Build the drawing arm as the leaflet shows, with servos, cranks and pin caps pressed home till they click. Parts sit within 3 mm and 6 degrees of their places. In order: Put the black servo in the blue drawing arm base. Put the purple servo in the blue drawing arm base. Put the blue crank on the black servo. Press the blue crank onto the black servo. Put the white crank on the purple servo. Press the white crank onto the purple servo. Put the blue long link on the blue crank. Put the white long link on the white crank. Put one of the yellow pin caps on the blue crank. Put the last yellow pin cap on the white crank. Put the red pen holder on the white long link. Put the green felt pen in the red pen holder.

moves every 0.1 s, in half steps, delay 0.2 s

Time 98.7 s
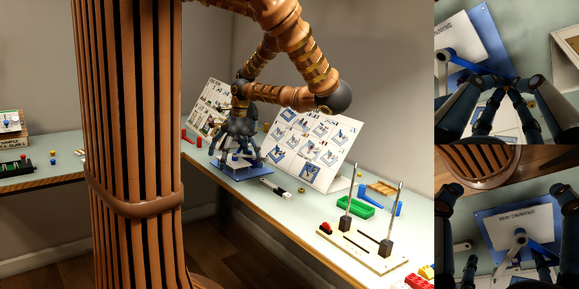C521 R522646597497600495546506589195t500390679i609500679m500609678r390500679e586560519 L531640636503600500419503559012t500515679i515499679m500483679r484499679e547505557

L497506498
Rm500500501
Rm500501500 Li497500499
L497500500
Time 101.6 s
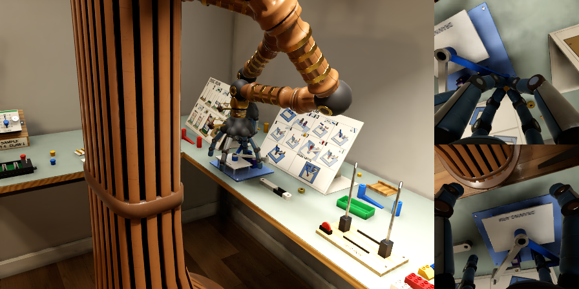C521 R522647597498600497546504589195t500390679i609500679m500610679r390500679e585561518 L532639636500600501419500558009t500513678i514500678m500485678r486500678e547503556

R499508502 L497494500
hold
R500508500
R500508500m502500500
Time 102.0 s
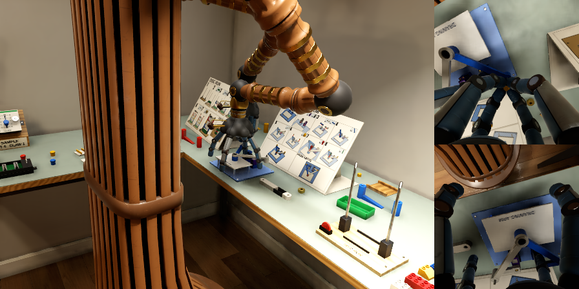C521 R521647597498600498546503589195t500390679i609500679m500610680r390500679e585561518 L532637636500600501419500558009t500513678i514500678m500485678r486500678e548502556

hold
hold
Rm502500499
L497498500
Li465499473m498537472r535500473
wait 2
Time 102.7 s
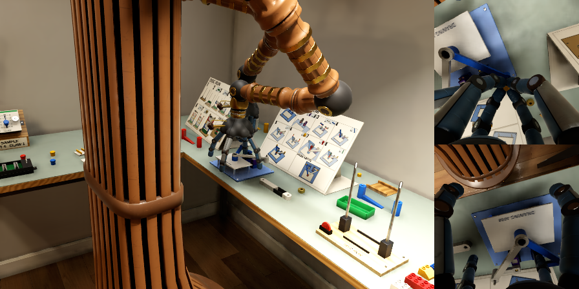C521 R521647597498600498546503589195t500390679i609500679m500610678r390500679e585561518 L532637636500600501418500558009t500513678i514500678m500485678r486499678e548502556

hold
Rm502500501 L497500500
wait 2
R500508500
R500510500
R501510498
R501510498
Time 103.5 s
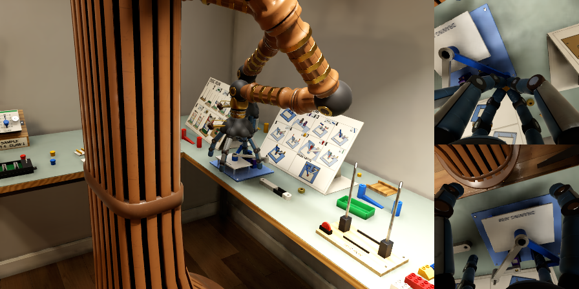C521 R521647597498600498546502589195t500390679i609500679m500610679r390500679e585561518 L532637636500600501418500558009t500513678i514499678m500485678r486499678e548502556

hold
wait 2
Lm500538471r536500472
R501510498m502499500
hold
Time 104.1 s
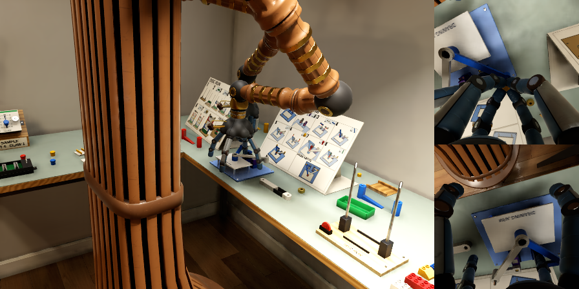C521 R521647597498600499546502589195t500390679i609500679m500610679r390500679e585561517 L532637636500600501418500558009t500513678i514499678m500485678r486499678e548502556

hold
R501508498
Rm501498501
hold
Rm500498502
hold
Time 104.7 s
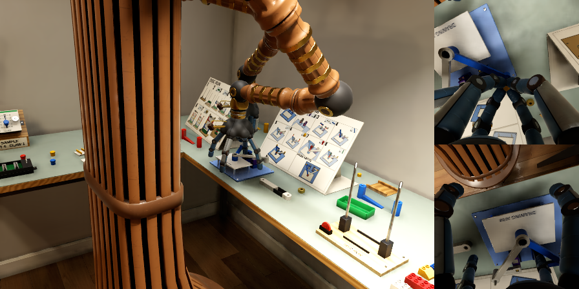C521 R522647597498600499546502589195t500390679i609500679m501611678r390500679e586561517 L532637636500600501418500558009t500513678i514499678m500485678r486499678e548502556

hold
Rm500497501
R502510497
hold
R502508497
hold
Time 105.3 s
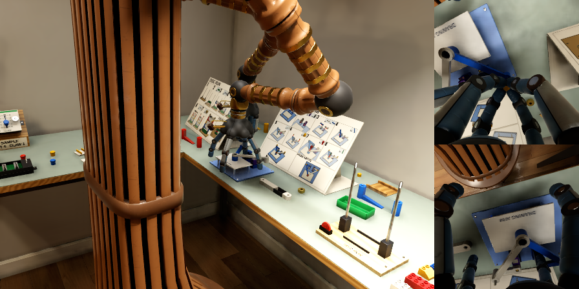C521 R522647597498600499546502589195t500390679i609500679m501611679r390500679e586561517 L532637636500600501418500558009t500513678i514499678m500485678r486499678e548502556

Rm498496501
Rm498496502
Rm498495502
Rm497495502
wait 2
Rm497494502 L497506500499502502500
L496510502
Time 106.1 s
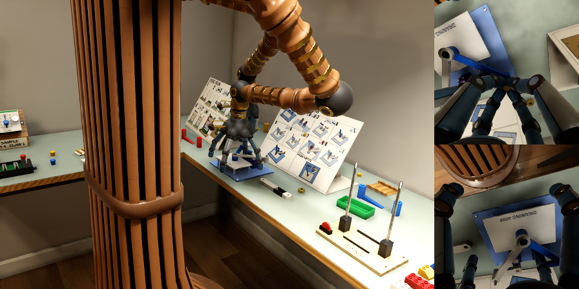C521 R522647597498600499545502589195t500390679i609500679m501611678r390500679e586561517 L532637636500600501418500558009t500513678i514499678m500485678r486499678e548502556

L496510502
L499508502
Rm497493503
hold
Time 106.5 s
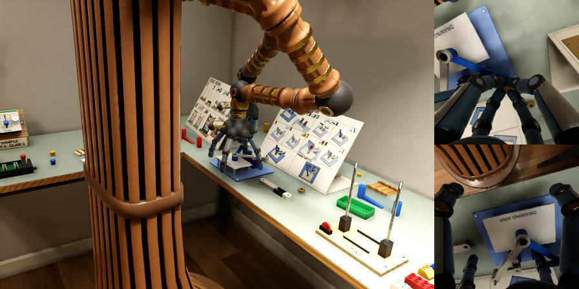C521 R522647597498600499545502589195t500390679i609500679m501611678r390500679e586561517 L531639636499600500419500559009t500513678i514499678m500485678r486499678e547504557

Rm496493503
hold
L498500499i464501472
Rm496492503 L498502499
L500506500
L499506502
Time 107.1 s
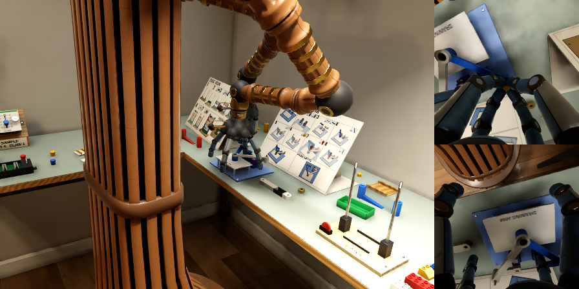C521 R522647597498600499545502589195t500390679i609500679m500611679r390500679e586561517 L531640636500600500419500559009t500513678i514500678m500485678r486499678e547504557

L497506500
L498506499
Rm496491503 L498506499
L497506500
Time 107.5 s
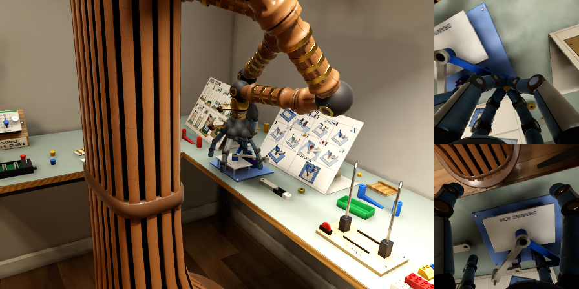C521 R522647597498600499545502589195t500390679i609500679m500611679r390500679e586561517 L531641636500600500419500559009t500513678i514500678m500485678r486499678e547505557

hold
L500502500
L500504500
hold
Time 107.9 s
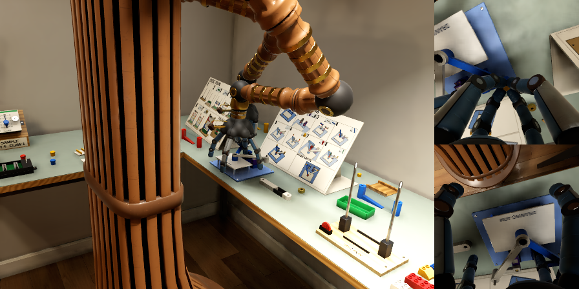C521 R522647597498600499545502589195t500390679i609500679m500610679r390500679e586561517 L531642636499600500419500559009t500513678i514500678m500485678r486499678e547506557

L498506499
Rm496491503
R500500500500500500500m496490503 L500500500
hold
R498500499m499494502
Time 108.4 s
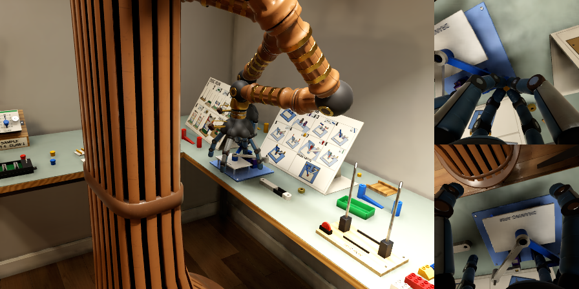C521 R522647597499600501544500590195t500390679i609500679m497605680r390500679e586561517 L531642636499600500419500559009t500513678i514500678m501485678r486499678e547506557

Rm500498501 L498500499
Rm500499501
Rm501499501 Lt500478485i468500477m500533477r532501477
Rm501500500 Lt500490495i486500492m500515492r514500492
Rm502501500 Lt500501500i501500500m500499500r500499500
R497502500m502502499 Lr499500500
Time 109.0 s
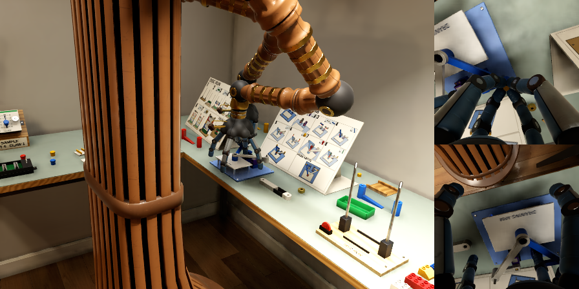C521 R522647597499600500545501589195t500391679i609500679m498605681r390500679e586561516 L531642636500600500419500559009t500514678i514500678m501485678r486500678e547506557

Rm502503499 Lt500501499i501500499m500498499r499500499
L497502500t500501499i501500499m500498499r498500499
Rm503504499 Lt500502500i502500500m500498500
Lt500502500r498500500
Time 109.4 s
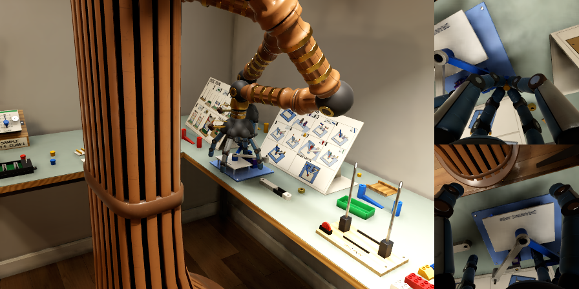C521 R522647597499600500545501589195t500391679i609500679m498606680r390500679e586561517 L531642636500600500419500559014t500516679i517501678m501483678r483500678e547506557

Rm502504499 Lt500501500r499500500
Rm502503499 L497492500t500501500r499500501
R497504500 L497482500
R497506500 L498478499
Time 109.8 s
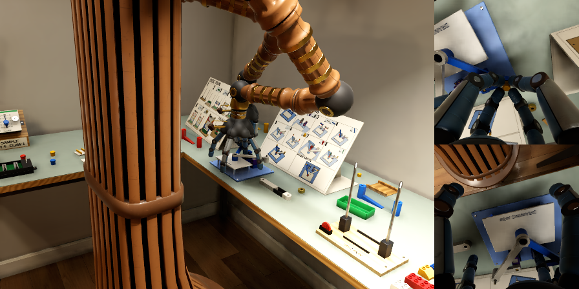C521 R522647597498600499545501589195t500390679i609500679m500609679r390500679e586561517 L531642636500600500419500559017t500518679i518501678m501481678r482500678e547505557

R498506499m501502498 L500482497
L500490497t500501500i501499500m499499500
R499504502m501501499
Lr499500500
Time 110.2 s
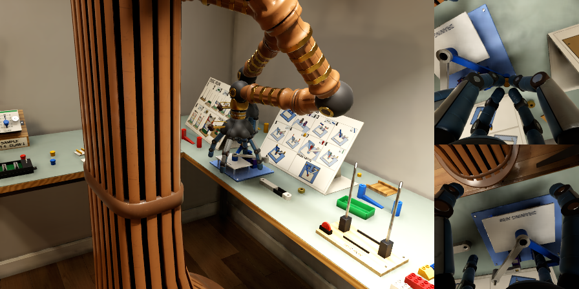C521 R522648597499600500545501589195t500390679i609500679m501611678r390500679e586561516 L531638636500600500419500559018t500519679i518500678m501481678r481500679e548503556

Lt500496500i496500500m500504500r504500500
Rm501500500 Lt500495500
Lt500495500i496500500m500504500r505500500
Rm501500501 Lt500495500i496500500m500505500r505500500
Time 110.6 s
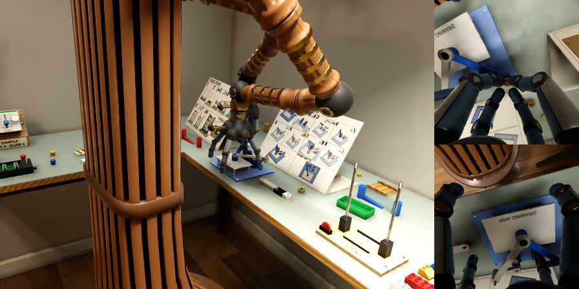C521 R522648597499600500545500589195t500390679i609500679m500611678r390500679e586561516 L531638636500600500419500559013t500516679i517500679m500483679r483500679e548503556

Lt500495500i496500500m500505500r505500500
Lt500495500i496500500m500505500r505500500
Lt500495500i495500500m500506500r506500500
Lt500494499i494500500m500506499r507500499
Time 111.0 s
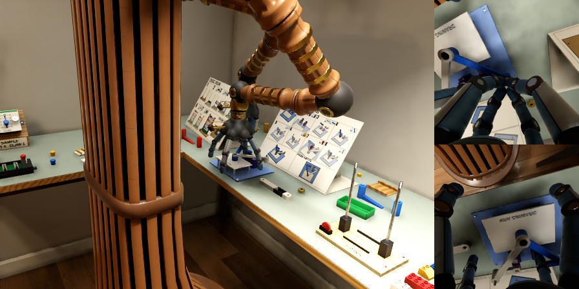C521 R522648597499600500545500589195t500390679i609500679m500610679r390500679e586561516 L531638636500600500419500559004t500511680i513500679m500487680r487500680e548503556

Li493501499m500507499
Rm501500500 Lt500490495i488501493m500513493r514501492
Lt500481489i476501484m500526483r526501483
Lt500474483i466500475m500536474r537500474
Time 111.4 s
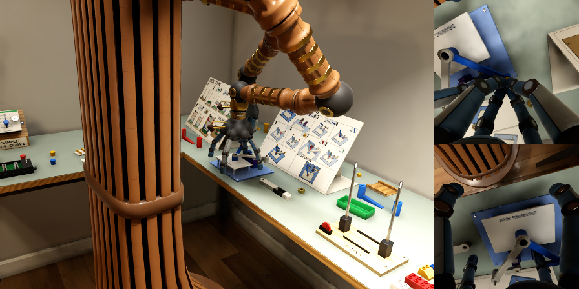C521 R522648597499600500545500589195t500390679i609500679m500610679r390500679e586561516 L531638636500600500419500559001t500510681i511500680m500490681r489500681e548503556

Rm500499500 Lt500466474i455500461m500546460r548500459
Lt500467475i456500462m500545461r547501460
Rm500499501 Lt500467475i455501461m500546460r547501459
R498496499 L497490500t500469477i458501464m500544463r545501462
R498476499 L496468502t500483487i473501479m500527478r528501478
R502450497t500505500i495500500m500495500r505500499 L496450502t500507499i498501494m500502494r502501493
R514422488497498500500t500511500i489500500m500490499r510500499e531470499 L494444501t500513500i511500500m500488499r488501499
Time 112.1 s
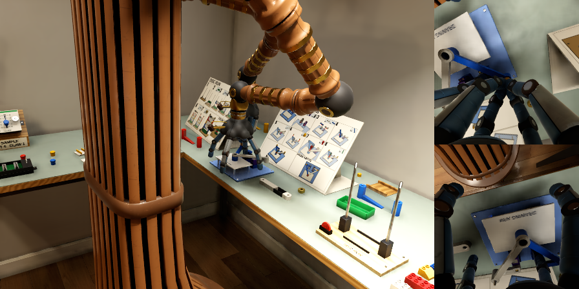C521 R522647597499600500545501589195t500390679i609500679m500610679r390500679e586561516 L531637636500600500419500559000t500508679i510499679m500491680r490499680e548500556

R535414471500494500500t500512500i488500500m500490499r511500499 L490452500t500512500i511500501r489500500
R564430446504486498500t500509500i488500500m500490499r512500500 L487468497
R584456426505480496500t500506500i488500500m500488500r513500500e572444409 L482482494
R593474418504478498500t500505500i488500500m500488500r513500500e572434399 L479486491500498500500
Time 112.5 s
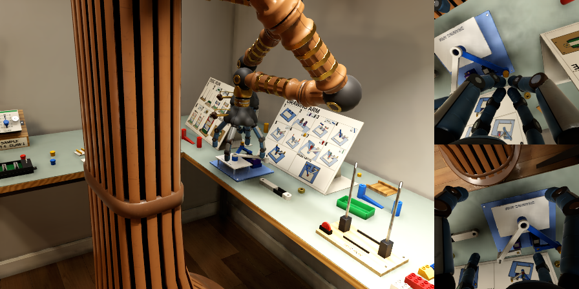C521 R527631592498600500542500591176t500403679i597500679m500599679r402500679e596553509 L530626637500600500419500559020t500520679i519500679m500481678r481500678e549493554

R598484418500474497500t500505500i488500500m500487500r513500500e564428400 L477488490502496501500t500504500i504500500m500496500r496500500
R601492424498472496500t500507500i488500500m500488500r513500500e554424406 L476492489502496501500t500509500i509500500m500490500r490500500
R605500432498470496500t500508500i488500500m500488500r513500500e547420415 L477498487500494503500t500514500i514500500m500485500r485500500
R611506441495468496500t500509500i488500500m500488500r513500500e540422425 L475502486500494503500t500516500i517500500m500483500r483500500
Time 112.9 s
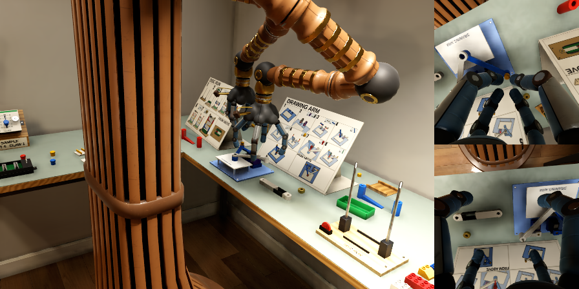C521 R548625575500600504524496597154t500410679i582500679m500583679r418500679e610538487 L526623635499600501418499557027t500524679i523500679m500477679r477500679e548492552

R614508446494468498500t500509500i488500500m500488500r512500500e534420435 L478504483502494504500t500517500i518500500m500482500r482500500
R616512447494466501500t500509500i488500500m500488500r512500500e527420445 L482506481502494504500t500517500i519500500m500482500r482500500
R614512449494464501500t500510500i488500500m500488500r512500500e522424449 L483508482502494501500t500517500i519500500m500481500r481500500
R614512449494464501500t500510500i488500500m500488500r512500500e516432457 L485510481502494501500t500517500i519500500m500481500r482500500
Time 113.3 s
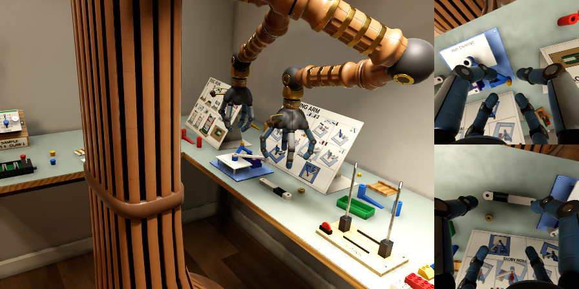C521 R576628560501600501496499600124t500423679i566500679m500567679r436500679e617521472 L521624631496600502415496553074t500548679i546500679m500454679r454500679e547492549

R614512449497464500500t500511500i488500500m500488500r512500500e512434461 L485512481502494504500t500517500i518500500m500482500r482500500
R614512446499464502500t500512500i488500500m500488500r512500500 L489512482502496504500t500517500i518500500m500482500r482500500
R614510449499462502500t500512500i488500500m500488500r512500500 L492516481502496501500t500517500i518500500m500482500r482500500e493510482
R616510453498462499500t500512500i488500500m500488500r512500500 L493518480502496501500t500517500i518500500m500482500r482500500e488520476
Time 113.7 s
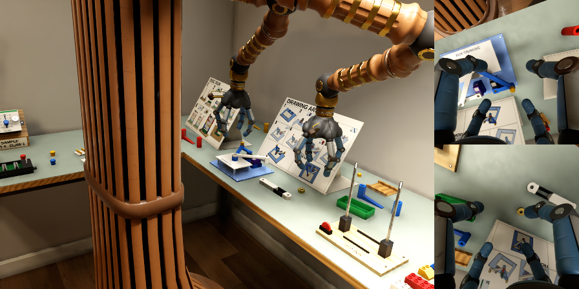C521 R599630550500600499471501596099t500435679i553500679m500554679r448500679e620506462 L519626627495600503413494549113t500567679i566500679m500434679r434500679e546492545

R619510470500462497500t500512500i488500500m500488500r512500500 L493516482500496503500t500517500i518500500m500482500r482500500e486524472
R619508495501462498500t500513500i488500500m500488500r512500500 L495516484t500518500i518500500m500482500r482500500e485526471
R617508524501462498500t500513500i488500500m500488500r512500500 L495516486500498500500t500513500i518500499m500482500r482500500e487524477
R612504551500464497500t500513500i487500500m500488500r512500500 Lt500517499i517500499m500482499r482500499
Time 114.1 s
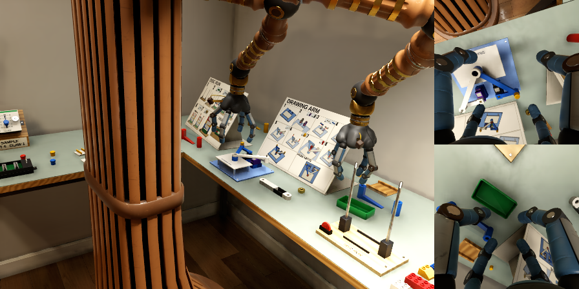C521 R626633541500600499445501583069t500451679i538500679m500539679r463500679e621498461 L518630623493600504412492547159t500590679i589500680m500411679r411500679e543498539

R598504572500466497500t500513500i492500500m500488500r506500500 Lt500511500i512500499
R577504594500466497500t500513500i494500500m500494500r506500500e505532599 Lt500507500m500494500r494500500
R556506611500468497500t500510499i498500499m500498499r501500499e500534616
R535508622500470497500t500503498i492500497m500493497r508500497e493538625
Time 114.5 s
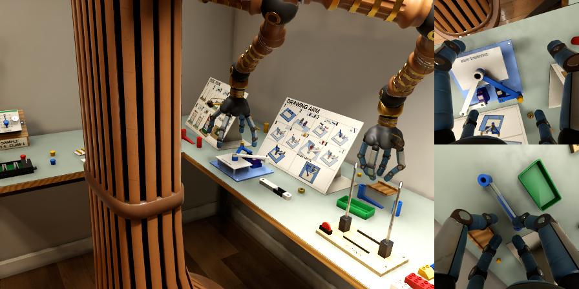C521 R650635553500600499424500566038t500468679i526500679m500525679r474500679e623503477 L518631621493600504412492546195t500609679i609500679m500391678r391500678e542499538

R515514625500472497500t500501500i498500500m500498500r502500500e483542625
R494518626501474496500t500501500i500499500m500499500r500501500e473544621
R477526619501476496500t500504499i497500498m500498498r502500498e465546615
R469538603501480496500t500501500i501500500m500501500r499500500e459550607
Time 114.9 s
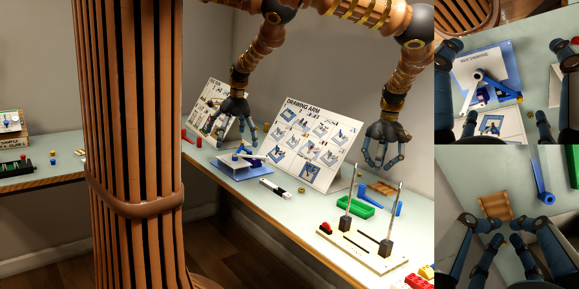C521 R658638580500600499412500547027t500474678i521500678m500521678r479500678e620511504 L518631621493600504412492546195t500610679i610500678m500390679r390500679e542499538

R469546580501486498500i500500501m500500501r499500500e455550592
R479546544501492498500t500502499i497500499m500497499r503500499
R488536516t500506497i491500496m500491496r509500496
R493518502t500507497i490500495m500490495r510500496
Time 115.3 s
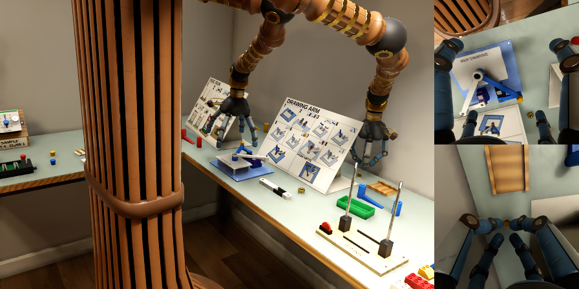C521 R653646600500600499406500535026t500476678i521500678m500521678r479500678e612520523 L518631621493600504412492546195t500610679i610500678m500390679r390500679e542499537

Rr507500497
Rt500494503i508500504m500508504r492500504
Rt500495504i510500505
hold
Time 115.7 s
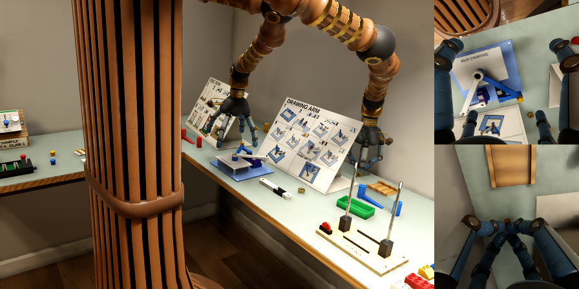C521 R653650601501600500406501534013t500481676i514500675m500514675r486500675e611522523 L518631621493600504412492546195t500610679i610500678m500390679r390500679e542499537

L497500500
R496496502 L497500500
R493494502
hold
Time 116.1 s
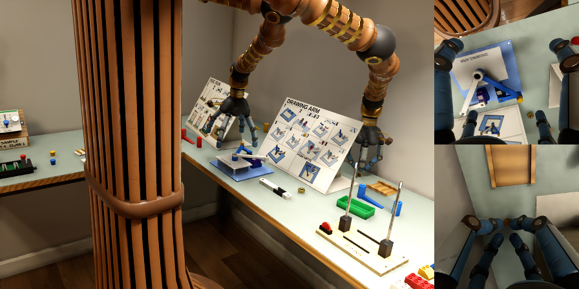C521 R653650601501600500406501534024t500478679i522500679m500522678r478500678e611522523 L518631621493600504412492546195t500610679i610500678m500390679r390500679e542499537

hold
R497498500
hold
R497506498
